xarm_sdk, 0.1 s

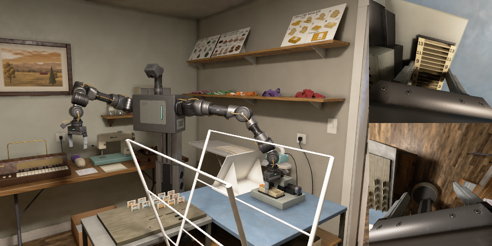R 579 -255 1146, 0 0 -100, 0 -100 0, 110. L 89 824 876, -1 -1 -100, 86 -50 0, 73. Base. Camera 1711 1011 1502, -89 -43 -14, -43 90 0
right.set_servo_cartesian([579.4, -255.4, 1145.8, -180.0, 0.1, 0.0])
right.set_gripper_position(850)
left.set_servo_cartesian([89.5, 823.6, 876.5, -179.8, 0.5, 59.8])
left.set_gripper_position(566)
base.move(0.0, 0.0, 0.0)

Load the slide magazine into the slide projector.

right.set_servo_cartesian([579.6, -255.1, 1145.7, -180.0, 0.1, 0.0])
left.set_servo_cartesian([90.2, 824.8, 875.3, -180.3, -0.5, 59.8])
left.set_gripper_position(505)
